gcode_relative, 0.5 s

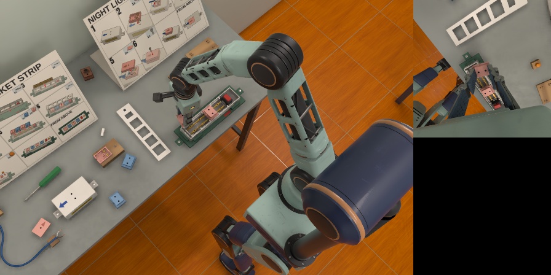R 467 58 92, 0 0 -100, 96 -27 0, 33. Base. Camera 26 489 1467, 23 -29 -93, -69 -72 6

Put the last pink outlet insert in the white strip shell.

G91 G1 X-28.9 Y-9.5 Z-6.9 A0.0 B0.0 C13.6 S23.1
